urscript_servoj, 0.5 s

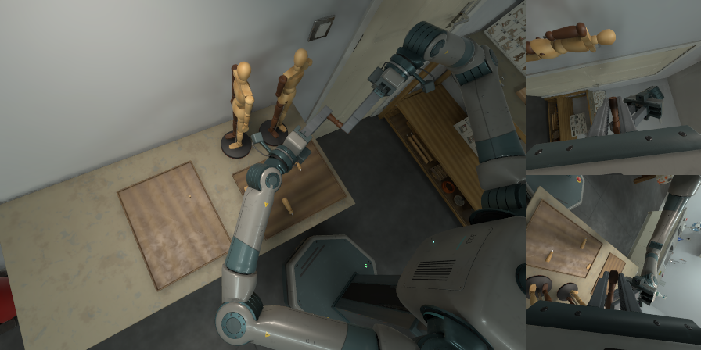R joints 96 48 -69 109 -58 70 -120, 546 -89 436, 0 72 -69, -8 69 72, 22. L joints 68 33 -59 102 -47 33 35, 617 -74 434, 2 -100 4, -4 4 100, 18. Torso joints 744. Base. Camera 530 405 1028, 14 -35 -93, -73 -66 14
servoj([1.6719, 0.8405, -1.2011, 1.9042, -1.0168, 1.2284, -2.0873]) # right
rq_move(210) # right
servoj([1.1882, 0.5702, -1.0339, 1.7770, -0.8190, 0.5685, 0.6034]) # left
rq_move(219) # left
set_torso([0.744])
set_base([0.000, 0.000, 0.0000])

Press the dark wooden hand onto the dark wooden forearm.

servoj([1.6660, 0.8403, -1.1984, 1.8980, -1.0176, 1.2233, -2.0954]) # right
rq_move(255) # right
servoj([1.1869, 0.5689, -1.0316, 1.7755, -0.8154, 0.5738, 0.6011]) # left
rq_move(255) # left
set_base([0.000, 0.000, 0.0004])
